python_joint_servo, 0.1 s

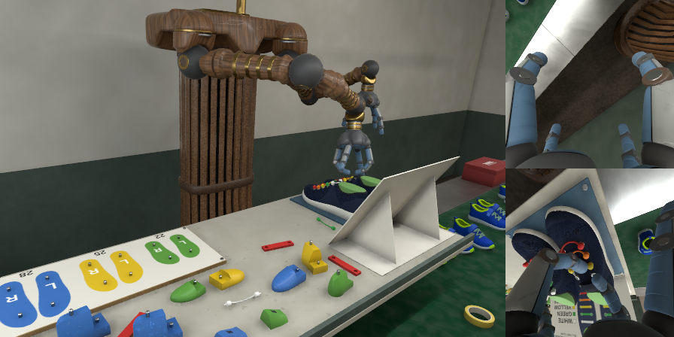R joints -16 91 -109 92 79 -89 90, 504 242 104, 28 -24 -93, 92 35 18, 18, tips 0 -19 163, 144 0 159, 0 19 163, -145 0 159. L joints -56 -66 102 135 81 -115 97, 267 605 220, 0 0 -100, 0 -100 0, 195, tips 0 110 179, 110 0 179, 0 -110 179, -110 0 179. Torso joints 490. Base. Camera 1336 -947 557, -74 60 -31, 62 79 4
right.servo_j([-0.278, 1.592, -1.904, 1.604, 1.383, -1.557, 1.578])
right.gripper.move(0.018)
right.move_thumb(0.000, -0.019, 0.163)
right.move_index(0.144, 0.000, 0.159)
right.move_middle(0.000, 0.019, 0.163)
right.move_ring(-0.145, 0.000, 0.159)
left.servo_j([-0.985, -1.152, 1.789, 2.364, 1.409, -2.013, 1.695])
left.gripper.move(0.195)
left.move_thumb(0.000, 0.110, 0.179)
left.move_index(0.110, 0.000, 0.179)
left.move_middle(0.000, -0.110, 0.179)
left.move_ring(-0.110, 0.000, 0.179)
torso.move(0.490)
base.move(0.000, 0.000, 0.000)

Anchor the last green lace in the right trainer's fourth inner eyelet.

right.servo_j([-0.227, 1.619, -1.890, 1.663, 1.396, -1.547, 1.511])
right.move_index(0.147, 0.000, 0.157)
right.move_ring(-0.147, 0.000, 0.157)
left.servo_j([-0.987, -1.154, 1.791, 2.365, 1.412, -2.014, 1.698])
torso.move(0.489)
